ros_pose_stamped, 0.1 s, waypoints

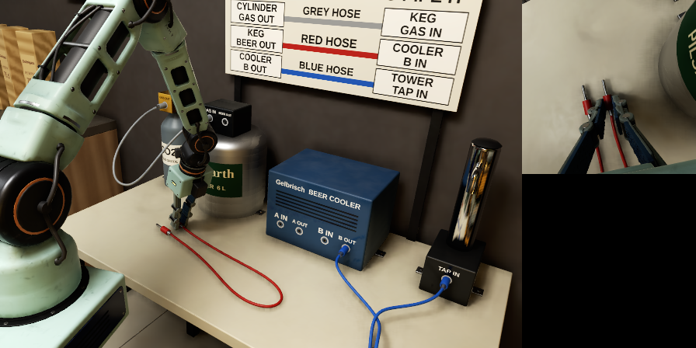R 529 23 788, 16 30 -94, 88 -47 0, 15. Base. Camera -338 -428 1358, 88 24 -41, 27 -96 3
pose: {position: {x: 0.5289, y: 0.0225, z: 0.7879}, orientation: {x: -0.845, y: -0.507, z: -0.149, w: 0.090}}
gripper: {position: 0.0149}
base: {forward: 0.0000, left: 0.0000, turn_left: 0.000}

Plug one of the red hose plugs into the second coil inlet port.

pose: {position: {x: 0.5289, y: 0.0226, z: 0.8145}, orientation: {x: -0.844, y: -0.507, z: -0.149, w: 0.089}}
gripper: {position: 0.0000}
base: {forward: -0.0005, left: 0.0001, turn_left: 0.000}
